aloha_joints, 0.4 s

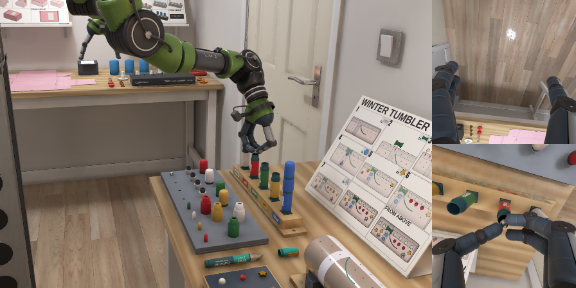R joints -18 17 62 -40 -83 -80, 549 -142 91, 0 0 -100, -26 97 0, 3, tips 0 -11 128, 12 11 130, -12 9 129. L joints 65 31 64 -38 -110 -74, 253 741 238, 0 0 -100, -100 0 0, 126, tips 0 75 145, 12 -74 147, -12 -74 147. Torso joints 841. Base. Camera 22 -1178 519, 34 88 -33, 93 -36 2
[1.135, 0.550, 1.118, -0.669, -1.923, -1.291, 1.00, 0.000, 0.075, 0.145, 0.012, -0.074, 0.147, -0.012, -0.074, 0.147, -0.314, 0.292, 1.080, -0.705, -1.454, -1.402, 0.03, 0.000, -0.011, 0.128, 0.012, 0.011, 0.130, -0.012, 0.009, 0.129, 0.841, 0.000, 0.000, 0.000]

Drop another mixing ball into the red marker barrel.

[1.135, 0.550, 1.118, -0.669, -1.923, -1.291, 1.00, 0.000, 0.075, 0.145, 0.012, -0.074, 0.147, -0.012, -0.074, 0.147, -0.315, 0.292, 1.077, -0.706, -1.451, -1.399, 0.06, 0.000, -0.013, 0.128, 0.012, 0.013, 0.131, -0.012, 0.012, 0.129, 0.841, 0.000, 0.000, 0.000]
